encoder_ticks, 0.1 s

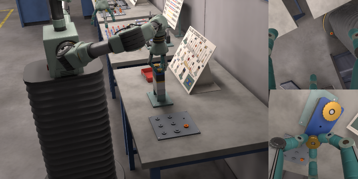R joints 117 43 -111 103 -103 102 -147, 483 -231 195, 0 0 -100, 99 -15 0, 23, tips 0 -20 145, 17 9 145, -17 9 145. L joints -3 125 28 123 -82 107 -82, 304 336 324, 0 0 -100, 0 -100 0, 142, tips 0 82 147, 71 -41 147, -71 -41 147. Torso joints 355. Base. Camera 21 -1684 864, 19 87 -45, 97 -25 -7
3383,2536,789,3224,878,3205,375,23,0,-20,145,17,9,145,-17,9,145,2014,3475,2365,3447,1116,3260,1120,142,0,82,147,71,-41,147,-71,-41,147,355,0,0,2048

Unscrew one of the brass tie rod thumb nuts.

3384,2536,790,3225,878,3207,384,8,0,-3,137,-3,-3,132,4,-3,132,2014,3474,2365,3447,1115,3260,1120,142,0,82,147,71,-41,147,-71,-41,147,355,0,0,2048
